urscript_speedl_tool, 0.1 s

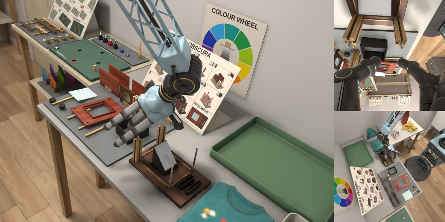R -26 614 765, -40 86 30, -69 -7 -72, 35, tips 0 -30 176, 30 118 162, 0 28 178, -30 116 164. Camera 768, 6 59 81, 100 -10 0

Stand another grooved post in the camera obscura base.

speedl(in_tool([-0.196, -0.212, 0.074, 0.06, -0.01, 0.02]), a=5)
rq_move(197)
set_thumb([0.000, 0.000, 0.000])
set_index([0.000, 0.012, -0.013])
set_middle([0.000, 0.000, 0.000])
set_ring([0.000, 0.017, -0.017])
